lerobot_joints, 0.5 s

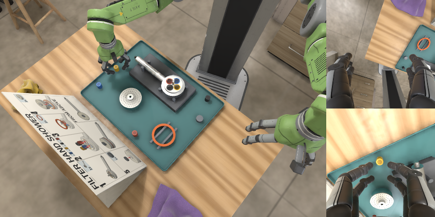R joints 29 -13 61 54 135 128 -30, 448 -398 57, 0 0 -100, -72 69 0, 32, tips 18 -24 147, 18 24 147, -18 24 147, -18 -24 147. L joints -1 35 58 25 107 163 -162, 632 188 294, 0 0 -100, 0 -100 0, 126, tips 18 74 147, 18 -74 147, -18 -74 147, -18 74 147. Torso joints 805. Base. Camera 869 -19 887, -35 -15 -92, -37 93 -1
{"right_j1.pos": 28.8, "right_j2.pos": -13.2, "right_j3.pos": 61.2, "right_j4.pos": 53.9, "right_j5.pos": 134.6, "right_j6.pos": 127.5, "right_j7.pos": -30.2, "right_grip.pos": 25, "right_thumb_x.pos": 18.4, "right_thumb_y.pos": -24.4, "right_thumb_z.pos": 146.7, "right_index_x.pos": 18.4, "right_index_y.pos": 23.6, "right_index_z.pos": 146.6, "right_middle_x.pos": -18.4, "right_middle_y.pos": 23.6, "right_middle_z.pos": 146.6, "right_ring_x.pos": -18.4, "right_ring_y.pos": -23.6, "right_ring_z.pos": 146.5, "left_j1.pos": -1.0, "left_j2.pos": 34.9, "left_j3.pos": 57.7, "left_j4.pos": 25.3, "left_j5.pos": 107.0, "left_j6.pos": 162.6, "left_j7.pos": -162.0, "left_grip.pos": 100, "left_thumb_x.pos": 18.4, "left_thumb_y.pos": 74.0, "left_thumb_z.pos": 146.6, "left_index_x.pos": 18.4, "left_index_y.pos": -74.1, "left_index_z.pos": 146.5, "left_middle_x.pos": -18.4, "left_middle_y.pos": -74.1, "left_middle_z.pos": 146.5, "left_ring_x.pos": -18.4, "left_ring_y.pos": 74.1, "left_ring_z.pos": 146.5, "t1.pos": 805.4, "forward.pos": 0.0, "left.pos": 0.0, "turn_left.pos": 0.0}

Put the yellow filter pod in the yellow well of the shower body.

{"right_j1.pos": 28.7, "right_j2.pos": -12.0, "right_j3.pos": 57.9, "right_j4.pos": 53.9, "right_j5.pos": 136.8, "right_j6.pos": 124.1, "right_j7.pos": -28.0, "right_grip.pos": 25, "right_thumb_x.pos": 18.4, "right_thumb_y.pos": -24.3, "right_thumb_z.pos": 146.8, "right_index_x.pos": 18.4, "right_index_y.pos": 23.5, "right_index_z.pos": 146.8, "right_middle_x.pos": -18.4, "right_middle_y.pos": 23.5, "right_middle_z.pos": 146.8, "right_ring_x.pos": -18.4, "right_ring_y.pos": -23.5, "right_ring_z.pos": 146.8, "left_j1.pos": -1.0, "left_j2.pos": 34.9, "left_j3.pos": 57.6, "left_j4.pos": 25.3, "left_j5.pos": 107.0, "left_j6.pos": 162.6, "left_j7.pos": -162.0, "left_grip.pos": 100, "left_thumb_x.pos": 18.4, "left_thumb_y.pos": 74.0, "left_thumb_z.pos": 146.6, "left_index_x.pos": 18.4, "left_index_y.pos": -74.1, "left_index_z.pos": 146.5, "left_middle_x.pos": -18.4, "left_middle_y.pos": -74.1, "left_middle_z.pos": 146.5, "left_ring_x.pos": -18.4, "left_ring_y.pos": 74.1, "left_ring_z.pos": 146.5, "t1.pos": 805.4, "forward.pos": 0.0, "left.pos": 0.1, "turn_left.pos": 0.0}
